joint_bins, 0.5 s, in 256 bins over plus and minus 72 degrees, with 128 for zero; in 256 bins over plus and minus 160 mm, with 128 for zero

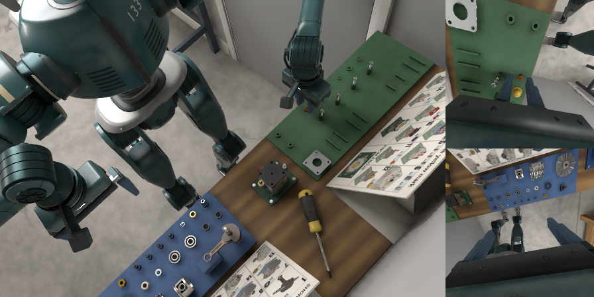R joints 95 57 -65 121 -71 113 -111, 348 -229 298, 0 0 -100, 0 -100 0, 110. L joints 59 66 -74 122 -108 86 -35, 364 270 49, 1 0 -100, -100 0 -1, 26. Torso joints 480. Base. Camera 692 -94 888, -42 14 -89, 66 72 -20

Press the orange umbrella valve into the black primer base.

128 128 128 128 128 128 128 255 127 129 127 128 127 127 127 61 128 128 128 128
